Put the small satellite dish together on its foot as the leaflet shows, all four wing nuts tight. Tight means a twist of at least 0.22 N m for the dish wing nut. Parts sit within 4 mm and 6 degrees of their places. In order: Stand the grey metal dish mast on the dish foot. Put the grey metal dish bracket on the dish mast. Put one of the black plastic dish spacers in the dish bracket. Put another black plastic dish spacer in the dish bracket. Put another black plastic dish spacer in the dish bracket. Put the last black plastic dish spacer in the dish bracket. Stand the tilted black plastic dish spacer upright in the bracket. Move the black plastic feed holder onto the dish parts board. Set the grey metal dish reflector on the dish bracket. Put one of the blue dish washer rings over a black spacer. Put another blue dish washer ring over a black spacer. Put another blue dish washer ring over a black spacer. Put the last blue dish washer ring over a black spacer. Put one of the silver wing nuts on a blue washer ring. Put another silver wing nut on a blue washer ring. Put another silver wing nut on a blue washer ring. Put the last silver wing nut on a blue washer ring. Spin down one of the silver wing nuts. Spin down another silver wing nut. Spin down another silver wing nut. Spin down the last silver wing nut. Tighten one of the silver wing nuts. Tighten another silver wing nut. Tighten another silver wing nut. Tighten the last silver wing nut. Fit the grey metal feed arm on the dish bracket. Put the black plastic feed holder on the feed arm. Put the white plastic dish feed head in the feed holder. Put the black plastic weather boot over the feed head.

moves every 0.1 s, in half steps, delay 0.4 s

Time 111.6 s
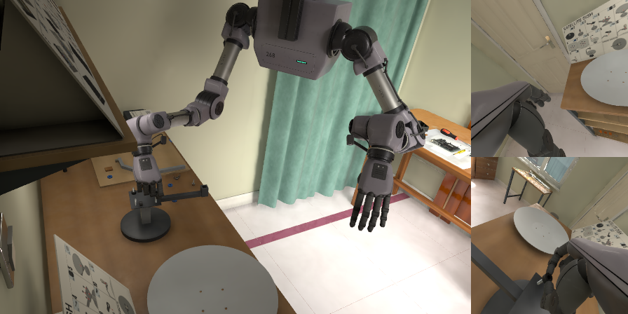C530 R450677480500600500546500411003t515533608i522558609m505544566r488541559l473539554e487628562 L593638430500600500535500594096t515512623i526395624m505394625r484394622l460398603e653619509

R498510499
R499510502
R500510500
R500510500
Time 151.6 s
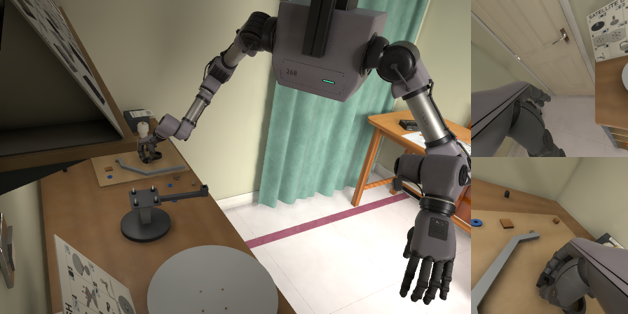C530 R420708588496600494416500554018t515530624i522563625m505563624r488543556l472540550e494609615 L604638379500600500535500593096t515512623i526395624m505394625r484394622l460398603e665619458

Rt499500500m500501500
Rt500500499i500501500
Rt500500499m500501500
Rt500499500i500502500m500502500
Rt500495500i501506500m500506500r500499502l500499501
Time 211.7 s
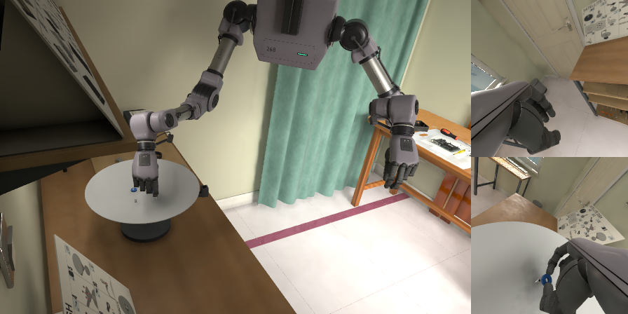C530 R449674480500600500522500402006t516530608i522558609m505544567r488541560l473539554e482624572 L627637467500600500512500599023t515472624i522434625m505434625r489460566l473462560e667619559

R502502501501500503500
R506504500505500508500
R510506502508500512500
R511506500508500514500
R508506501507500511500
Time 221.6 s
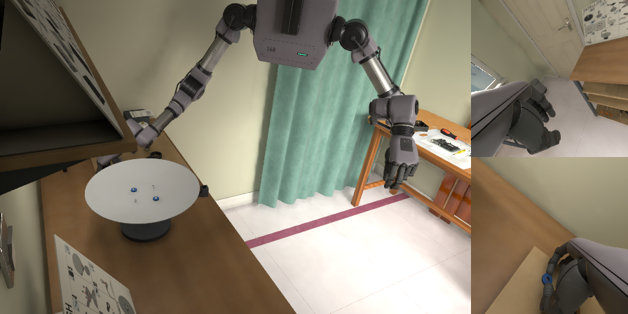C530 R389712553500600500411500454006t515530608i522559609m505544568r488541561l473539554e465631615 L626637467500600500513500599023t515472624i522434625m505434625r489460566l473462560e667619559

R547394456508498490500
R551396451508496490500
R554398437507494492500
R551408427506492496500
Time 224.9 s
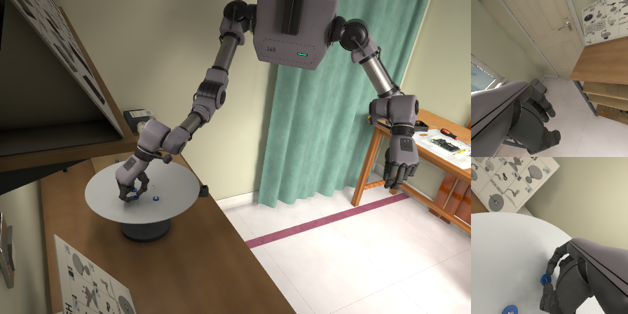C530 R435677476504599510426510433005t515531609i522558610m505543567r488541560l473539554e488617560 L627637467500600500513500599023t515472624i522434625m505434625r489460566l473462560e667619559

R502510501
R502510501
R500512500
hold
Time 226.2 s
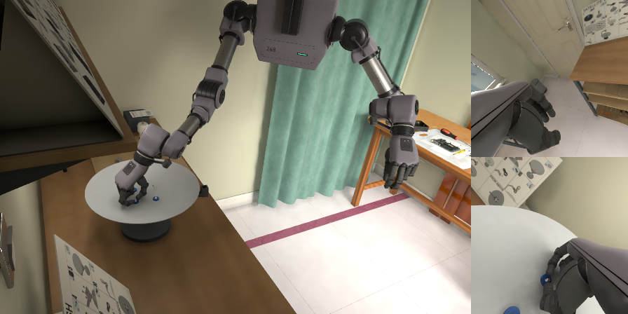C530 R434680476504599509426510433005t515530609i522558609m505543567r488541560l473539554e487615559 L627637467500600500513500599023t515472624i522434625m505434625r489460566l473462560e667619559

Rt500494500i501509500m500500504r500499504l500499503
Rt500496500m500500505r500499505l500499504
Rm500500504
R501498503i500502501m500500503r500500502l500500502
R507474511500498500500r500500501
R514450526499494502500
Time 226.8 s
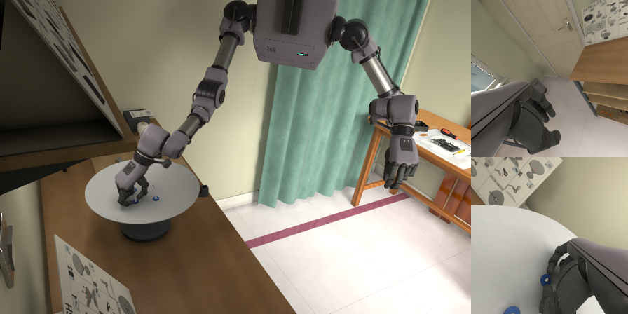C530 R434680476504599509426509433012t515527608i522563609m505543569r489540562l473538556e487616559 L627637467500600500513500599023t515472624i522434625m505434625r489460566l473462560e667619559

R531450554497488501500
R546466581496482500500
R555478600496480499500i500501500
R558484607496480499500i500500499
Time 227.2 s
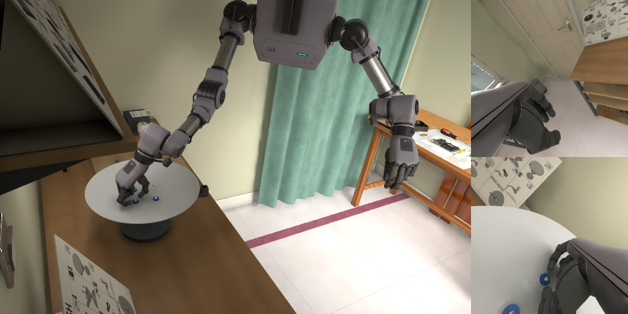C530 R435678477504599509427509433016t515525609i523568610m505543574r489540565l473538559e488617561 L627637467500600500513500599023t515472624i522434625m505434625r489460566l473462560e667619559

R561488611496478500500t500499500i500501500
R562492613497478501500
R563494611498480499500
R561498611496480499500
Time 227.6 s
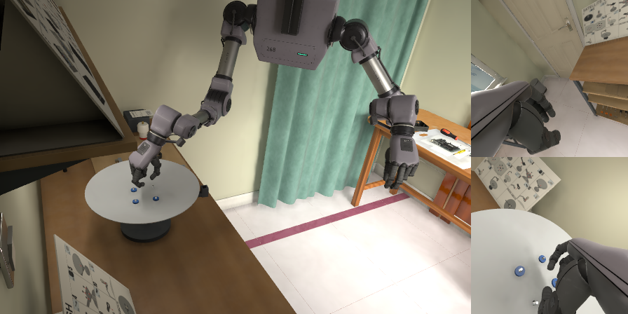C530 R444670492502600506435506425016t515525609i523568610m505543574r489540566l473538559e495632579 L627637468500600500513500599023t515472624i522434625m505434625r489460566l473462560e667619559

R551502592496482499500
R537504572497486501500
R521502540498492499500
hold
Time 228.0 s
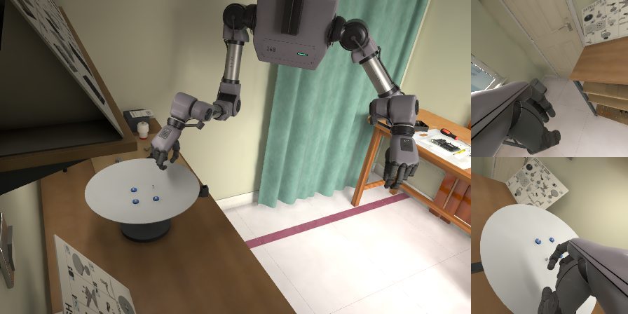C530 R457667516500600503447502415017t515524609i523569610m505543574r489540566l473538559e507641604 L627637467500600500513500599023t515472624i522434625m505434625r489460566l473462560e667619559

R499500502
hold
hold
B503504494
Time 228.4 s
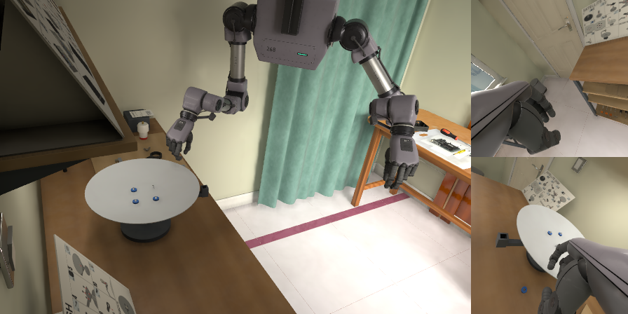C530 R466668531500600500456500410018t515524609i523569610m505543574r489540566l473538559e514642620 L627637468500600500513500599023t515472624i522434625m505434625r489460566l473462560e667619559

B509512479
B515519465
B518522460
B515518468
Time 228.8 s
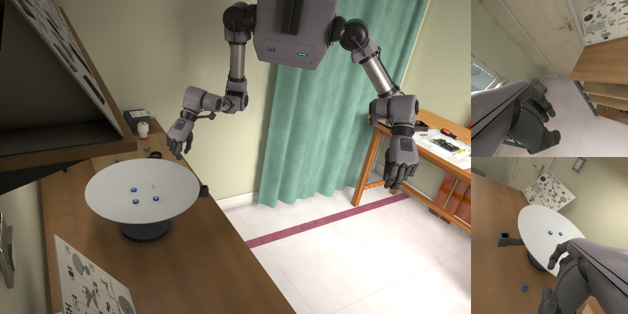C530 R466668532500600500456500410018t515524609i523569610m505543574r489540566l473538559e514642621 L627637467500600500513500599023t515472624i522434625m505434625r489460566l473462560e667619559

hold
hold
hold
hold
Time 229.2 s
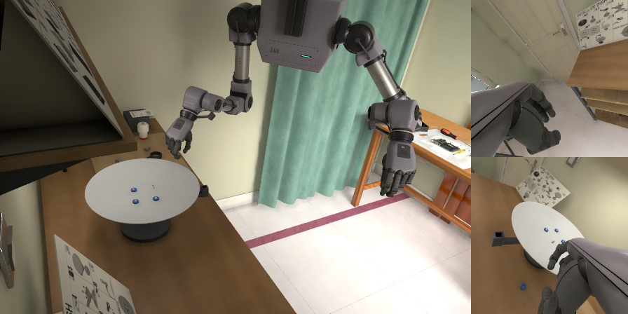C530 R464668533500600500448500414018t515524609i523569610m505543574r489540566l473538559e520642618 L619637455500600500521500598023t515472624i522434625m505435625r489460566l473462560e667619543

hold
hold
R502502505
R511514528
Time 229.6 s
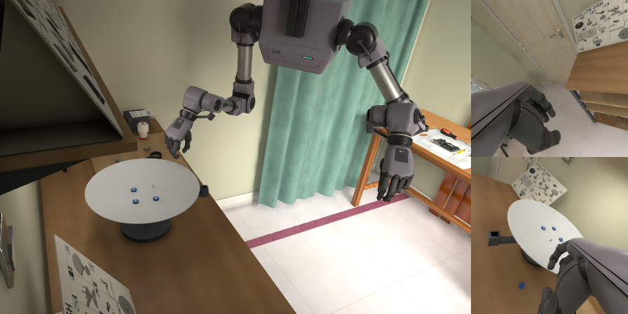C530 R464668533500600500446500416018t515524609i523569610m505543574r489540566l473538559e521642616 L616637452500600500523500597023t515472624i522434625m505435625r489460566l473462560e666619538

R521532553
R524562560
R520588550
R504606517
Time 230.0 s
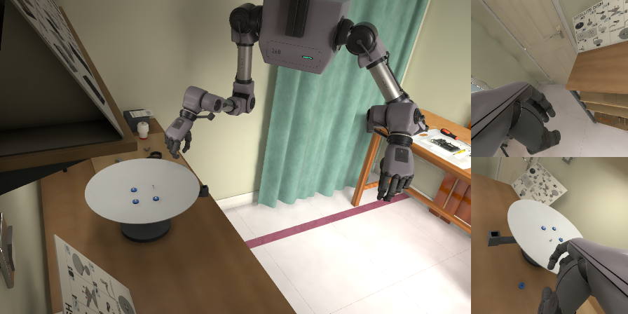C530 R464668533500600500446500416018t515524609i523569610m505543574r489540566l473538559e521642617 L616637452500600500523500597023t515472624i522434625m505435625r489460566l473462560e666619538

R492612482
R481602454
R474586443
R472560438
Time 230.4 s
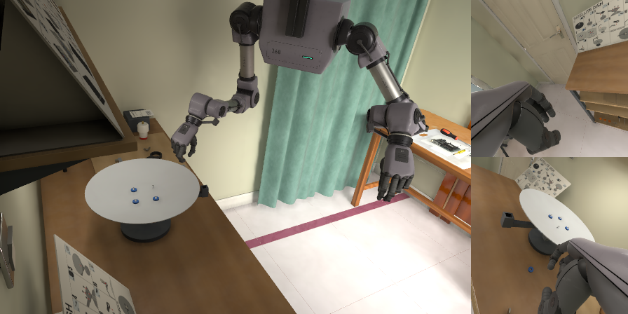C530 R469683545500600501446501416018t515524609i523569610m505543574r489540566l473538559e526640631 L616637452500600500523500597023t515472624i522434625m505435625r489460566l473462560e666619538

R473538436
R475524441
R479514454
R488506476
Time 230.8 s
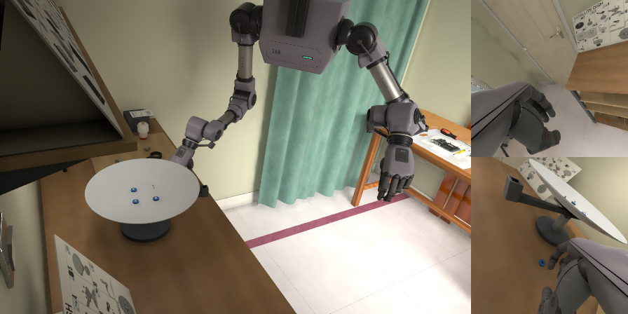C530 R465703537501600501446501416018t515524609i523569610m505543574r489540566l473538559e522642624 L616637452500600500523500597023t515472624i522434625m505435625r489460566l473462560e666619538

R496500492
hold
hold
R500512500
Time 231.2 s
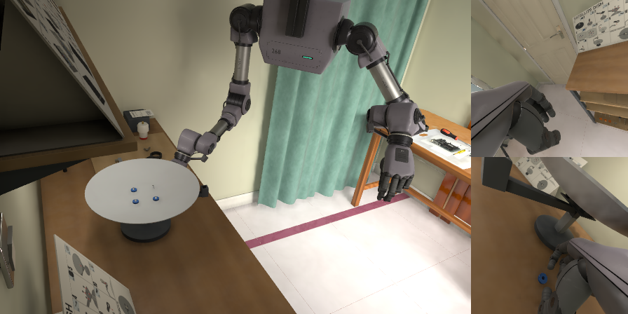C530 R460709525501600500446501416018t515524609i523569610m505543574r489540566l473538559e516642611 L616637452500600500523500597023t515472624i522434625m505435625r489460566l473462560e666619538

R499526502
R499528502
R499522502
R500512500
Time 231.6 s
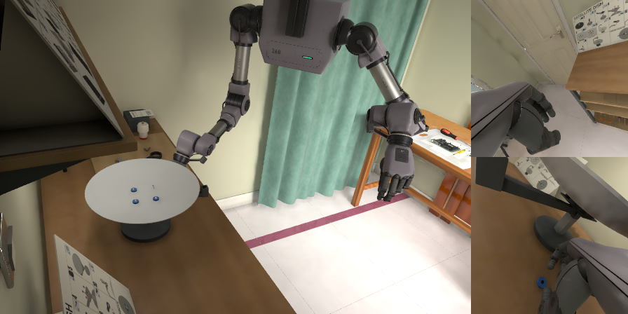C530 R459709524500600500446500416018t515524609i523569610m505543574r489540566l473538559e515642610 L616637452500600500523500597023t515472624i522434625m505435625r489460566l473462560e666619538

hold
hold
hold
R500504500
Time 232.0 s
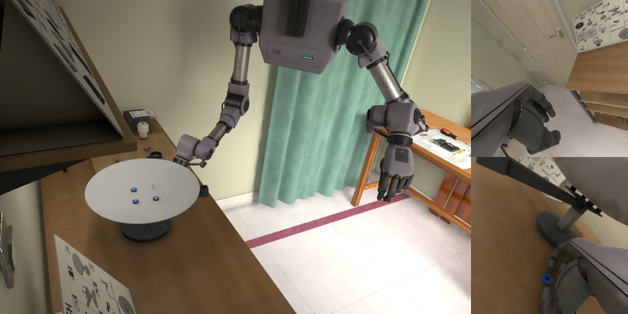C530 R459714525500600500446500416018t515524609i523569610m505543574r489540566l473538559e514642609 L616637452500600500523500597023t515472624i522434625m505435625r489460566l473462560e666619538

Rt501500500
R500500500
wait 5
Rt500502500i500499500
Rt500505500i500495500
R500502500
Ri500495500
Ri500495500
R500504500i500495500
Rt500502500i500495500
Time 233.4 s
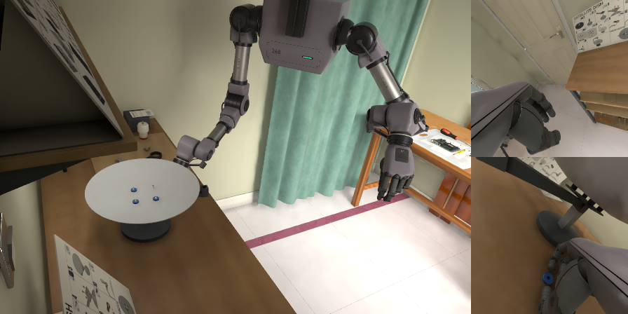C530 R459715525500600500446500416015t516525608i523567609m505543574r489540566l473538559e514642609 L616637452500600500523500597023t515472624i522434625m505435625r489460566l473462560e666619538

R501502503t500503500i500496500
R501502503t499500500i500499500
Rt500502499i500498499m500500498r500500499l500500499
Rt500501499m500500497r500500497l500500497
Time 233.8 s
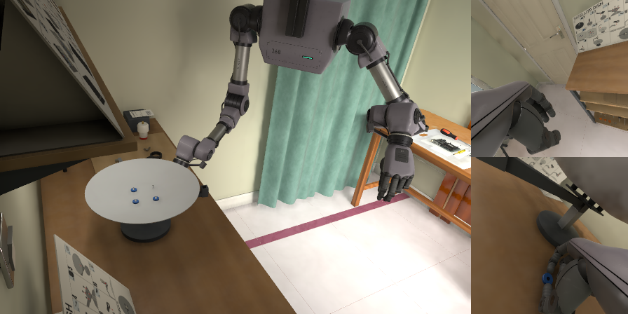C530 R459715524500600500446500416009t516529608i522561609m505543574r489540566l473538559e514642609 L616637452500600500523500597023t515472624i522434625m505435625r489460566l473462560e666619538

Rt501503499i500497499m500500497
Rm500500497r500500497
Rm500500497r500501498l500501498
hold
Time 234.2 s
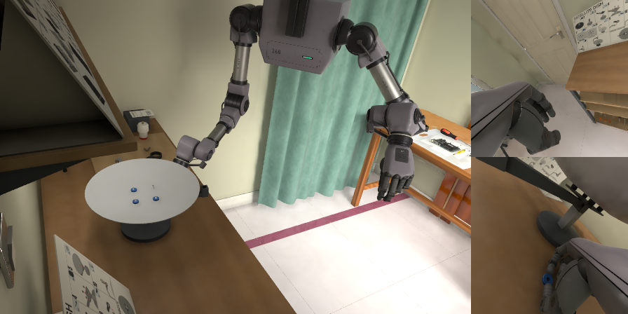C530 R459715525500600500446500416007t515529608i522559609m505543574r489540565l473538559e514642609 L616637452500600500523500597023t515472624i522434625m505435625r489460566l473462560e666619538

hold
R506480513t500503500m500500498r500501498l500500499
R514458531
R528446557
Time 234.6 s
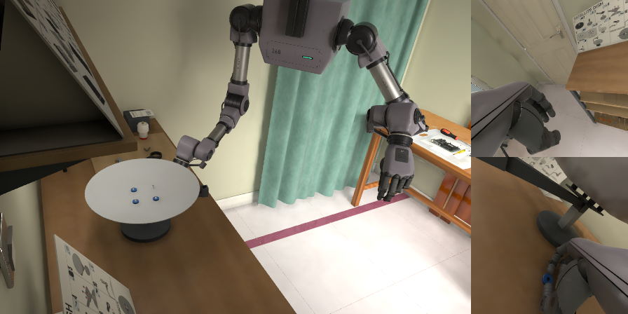C530 R459715525500600500446500416007t516529608i522558609m505543570r489540562l473538556e514642609 L616637452500600500523500597023t515472624i522434625m505435625r489460566l473462560e666619538

R536438574t501504499i500497499
R536420569
R528398555
R518388539
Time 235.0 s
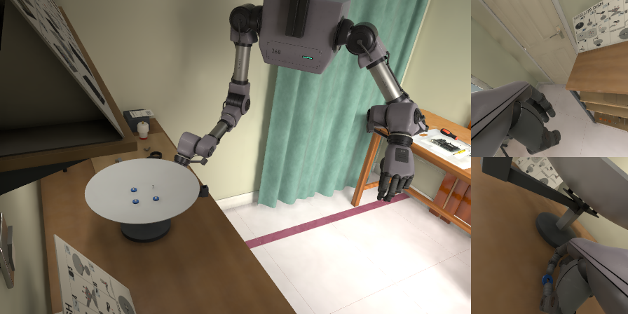C530 R460710528500600500446500416006t515530608i522558609m505543567r488542560l473539554e516642613 L616637452500600500523500597023t515472624i522434625m505435625r489460566l473462560e666619538

R510388525
R499390497
R485398467500500500500
R468420432
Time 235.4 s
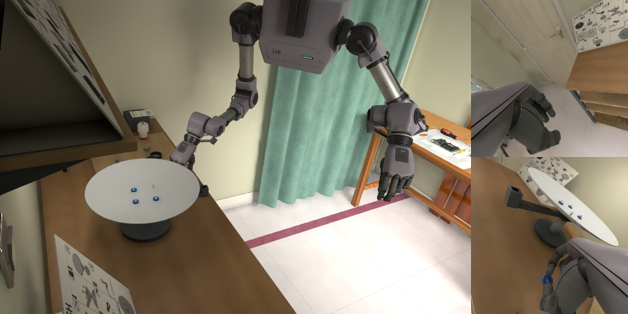C530 R468693542500600500446500416006t516530609i522558610m505543567r488542559l473539554e526641629 L616637452500600500523500597023t515472624i522434625m505435625r489460566l473462560e667619538

R456446411
R447472397
R445496396
R445510396
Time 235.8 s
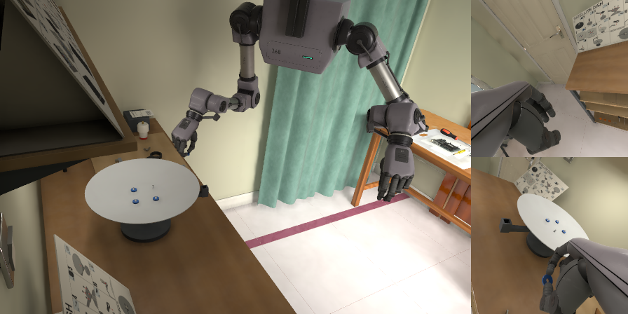C530 R467670542499600500446499416006t516530609i522558610m505543567r488542559l473539554e526641626 L616637452500600500523500597023t515472624i522434625m505435625r489460566l473462560e666619538

R444518398
R447528403
R455538415
R473544447
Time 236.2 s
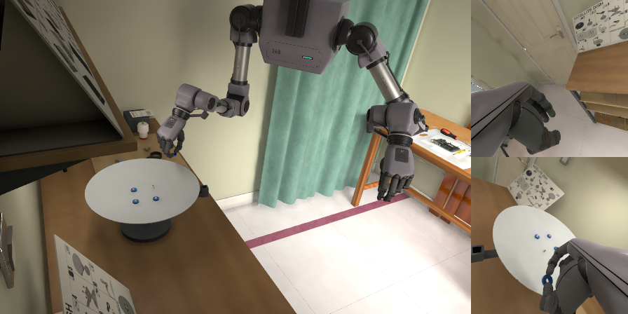C530 R455664519500600500446500416006t516530609i522558610m505543567r488542559l473539554e510641599 L616637452500600500523500597023t515472624i522434625m505435625r489460566l473462560e666619538

R489544479
R497530497
hold
hold
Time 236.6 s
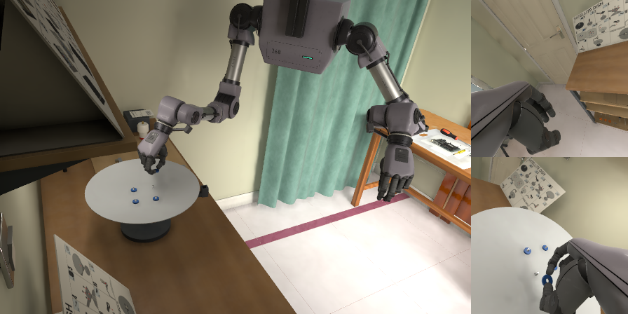C530 R445669501500600501446501416006t516530609i522558610m505543567r488542559l473539554e502637587 L616637452500600500523500597023t515472624i522434625m505435625r489460566l473462560e666619538

hold
hold
R501502496501500496500
R505504493505500493500
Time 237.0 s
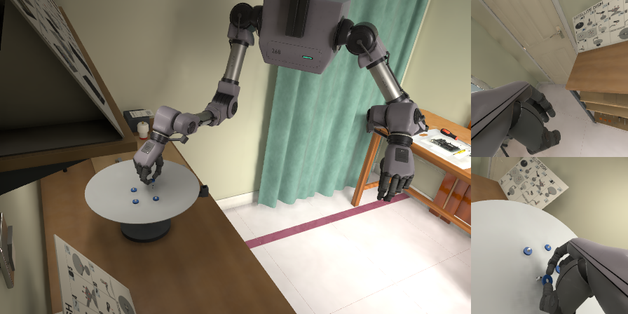C530 R444675498500600500446500416006t516530609i522558610m505543567r488542559l473539554e501636585 L616637452500600500523500597023t515472624i522434625m505435625r489460566l473462560e666619538

R505504491507500492500
R505504491508500490500
R503504493505500491500
R501504496
